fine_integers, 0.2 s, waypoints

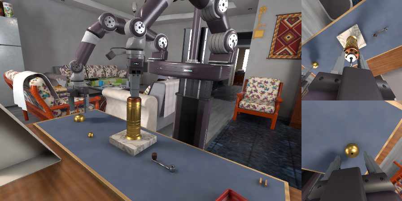R 491 -366 76, 0 0 -100, 49 -87 0, 72. L 469 13 225, 0 0 -100, 65 76 0, 40. Base. Camera 894 413 344, -78 -58 -25, -61 79 5
49090,-36602,7579,-30395,-7930,-57,7163,46865,1319,22541,-10937,-29434,56,4044,0,0,0

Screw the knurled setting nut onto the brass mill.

49071,-36589,7592,-30392,-7925,-46,7163,46825,1350,22531,-10695,-29517,30,4044,0,-11,1
